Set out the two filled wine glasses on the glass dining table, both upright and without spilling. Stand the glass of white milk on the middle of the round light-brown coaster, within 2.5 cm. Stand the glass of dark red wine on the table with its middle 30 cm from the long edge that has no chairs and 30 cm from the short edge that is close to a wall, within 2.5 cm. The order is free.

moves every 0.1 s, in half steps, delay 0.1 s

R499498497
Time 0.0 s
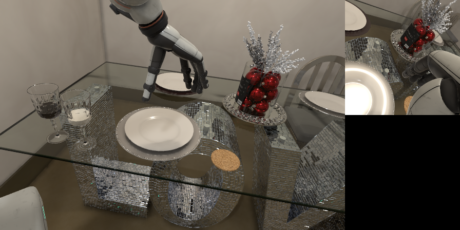C533 R502565383495600506580501560136t521485675i530648677m506649678r482650673l460647646e408490281

hold
Ri501500500m501500500r500485502l500497502
Ri503500500m502500500r501441491l502469509
Ri503500500m503500500r502417458l509424494
Rr503431425l510415454
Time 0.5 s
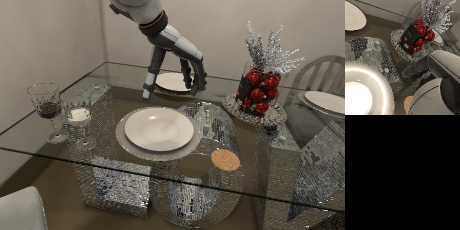C533 R502565383495600506580501560136t521485675i532648677m507649678r483606670l462625654e408490281

Rr502470435l506447436
R500500500l501486452
Rr501500492l500500482
Rr501500498l501500496
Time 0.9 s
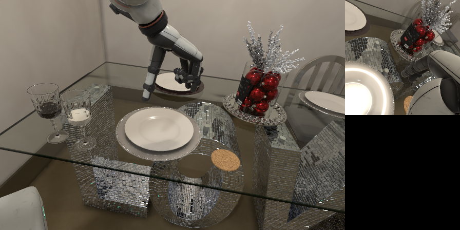C533 R502565383495600506580501560136t521484675i533648677m509649678r485557596l469554591e408490281

R498498499l501500497
R495496497500498500500r500500499l501500497
R486494497500496500500
R474492498500492500500i501500500l501501498
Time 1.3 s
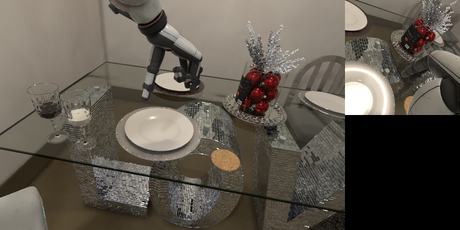C533 R501565383495600506580501561136t521484675i533648677m509649678r486557594l470554587e408490281

R462490501500488500500
R451488500500486500500l500501499
R440486499502482501500l500501499
R435482496502480501500
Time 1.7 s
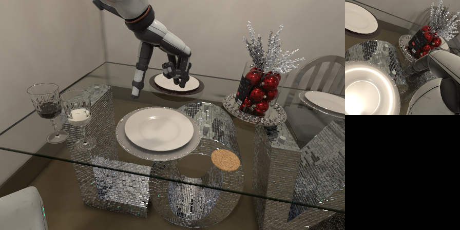C533 R492563384495600505573500568136t521484675i534648677m509649678r486557594l470555585e405491276

R430484496499480502500
R429486498499480502500
R429488498501480503500
R430492496501480503500
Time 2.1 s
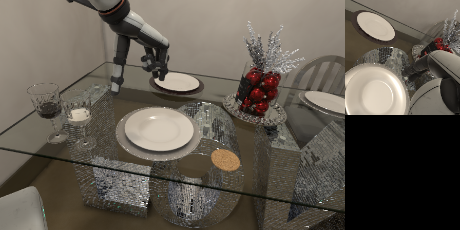C533 R476560383495600505562499578136t521484675i534648677m509649678r486557594l470556585e400492268

R430494496498478504500
R430494496498478504500
R431498494501480503500
R431500494501480503500
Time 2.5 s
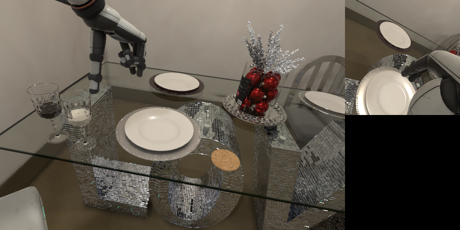C533 R461558383494600503549500587136t521484675i534648677m509649678r486557594l470556585e398494260

R429502493498478504500
R428502495498478504500
R430504496501480503500
R437502495501482503500
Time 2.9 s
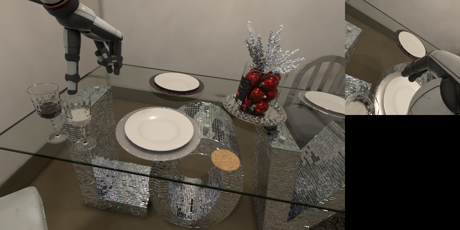C533 R445559382494600502535500594136t521484675i534648677m509649678r486557594l470556585e398497252

R448502496499484502500
R459500497499488502500
R472500497500492504500
R486500497
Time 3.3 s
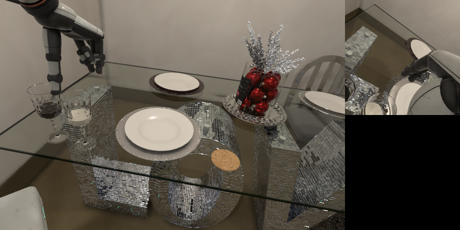C533 R434559381494600501525500597136t521484675i534648677m509649678r486557594l470556585e400499247

R494500499501498503500
hold
hold
hold
hold
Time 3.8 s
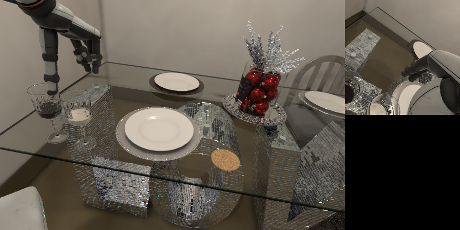C533 R433559381492600502523500597136t521484675i534648677m509649678r486557594l470556585e400499247

hold
R504498497
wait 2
Ri500498501
R501502498t500506501i500491501m500494500
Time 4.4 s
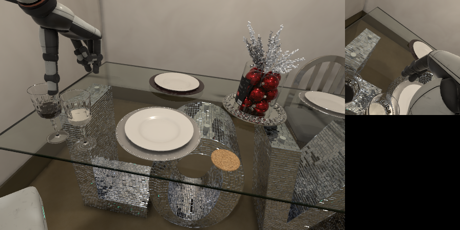C533 R433559381492600502523500597136t521484675i534648677m509649678r486557594l470556585e399499247

R501504498t500511502i500486501m500488500
Rt500512501i500488500m500488500
Rt500512500i500491499m500488500
Rt500509500i500496500m500495500
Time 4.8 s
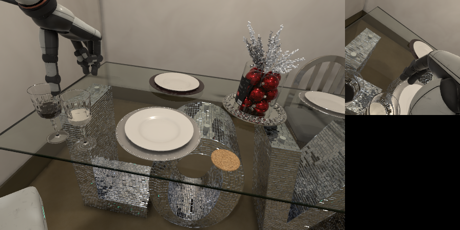C533 R433560381492600502523500597120t521495677i534634678m509638678r486557594l470556585e399499247

Rt500504500i500497500m500495500
Rt500502500i500498500m500498500
Rt500508501i500494501m500495500r500501497l500500498
Rt500501500i500499500m500499500r500500499l501500500
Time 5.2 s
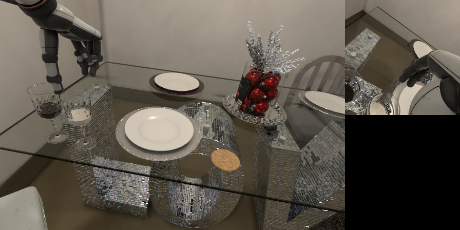C533 R433560381492600502523500597105t522503677i534628678m509631678r486557594l470556585e399499247

R500500500498508499500i500502500m500499500r500500501l500500501
R500500500498516499500l500500501
R500502500500524500500
R501504498500532500500
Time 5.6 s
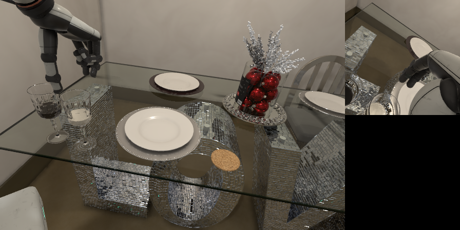C533 R433560381492600502531501595104t521504677i534629678m509629678r486557594l470556585e401499246

R500506500500536500500
R500508500501536498500
R498516499499536497500
R496520498498536499500
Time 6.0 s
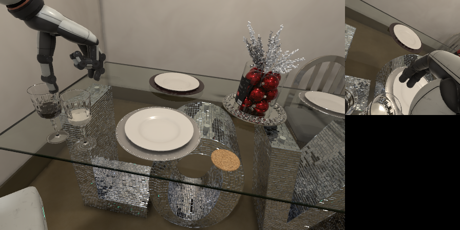C533 R433562381493600504556500583104t521504677i534629678m509629678r486557594l470556585e406499246

R497526496498534499500
R497528496500530500500
R496530495500524500500
R497532496498520499500
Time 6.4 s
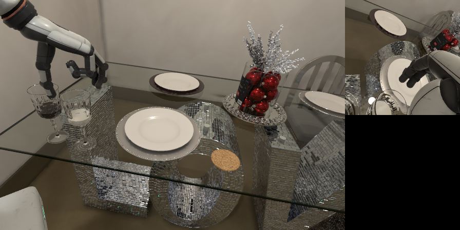C533 R433567380494600506575500567104t521504677i534629678m509629678r486557594l470556585e411497249

R499532497498512499500
R499532497498506499500
R501528498500502500500
R501522498
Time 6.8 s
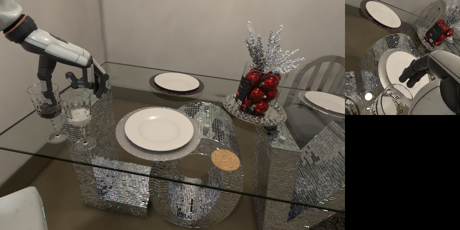C533 R433575379496600506580500560104t521504677i534629678m509629678r486557594l470556585e412496252

R501516498
R501508498
R500504500
hold
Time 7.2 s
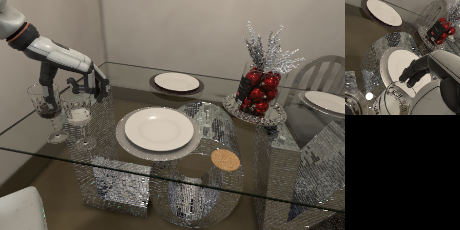C533 R433578379495600506580500560104t521504677i534629678m509629678r486557594l470556585e412496252

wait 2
R500500500t500504500i500496500m500495500
R498502504
Rt500504500i500496500m500495500
Rt500504500i500496500m500495500
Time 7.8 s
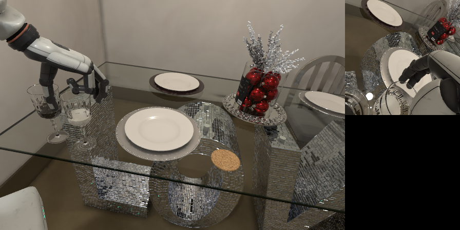C533 R432578379495600506580500560098t522507677i534626678m509625678r486557594l470556585e412495253

Ri500496500m500495500
Rt500503500i500496500m500495500
Rt500504500i500495500m500495500
Rm500495500
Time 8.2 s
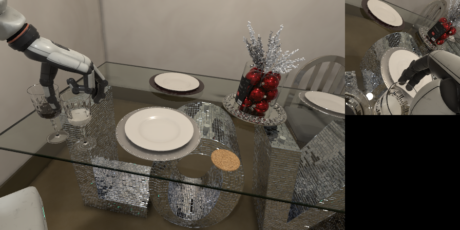C533 R432578380495600506580500560089t522510677i534621678m509619678r486557594l470556585e413495253

Rt500504500i500495500m500495500
Rt500504500i500495500m500495500
Rt500504500i500495500m500495500
Rt500504500i500495500m500495500
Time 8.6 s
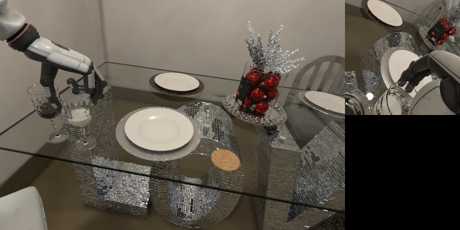C533 R432578380495600506580500560078t522515677i534615678m508613678r486557594l470556585e412495253

Rt500504500i500495500m500495500
Rt500499500i500495500m501500500
Ri500495500
R500496500t500501500i500499500m500499500
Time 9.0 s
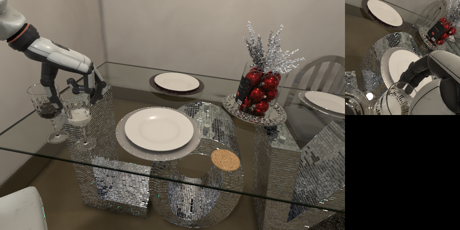C533 R432578380495600506580500560071t522517677i534609678m509610678r486557594l470556585e412495253

R500492500t500510499i500498499m500495499r500500498l501500498
R501486498t501517498i499495499m500492498r500500496l501500496
R503480499t501520498i499492499m500491498r500500496
R503478499t501518498r500500496l501501496
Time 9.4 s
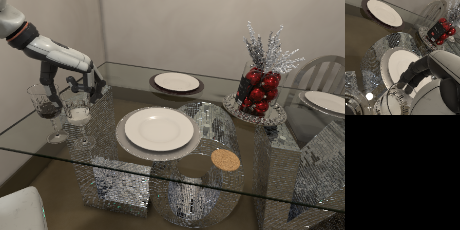C533 R432577380495600506580500560069t522519677i534608678m509609678r486557592l470556583e413496253

R500478500t500518498i499490499m499489498r500500496l501501496
R500478500r500500496
R501480498r500501496l500501497
R502484496t501518498r499501496l500501497
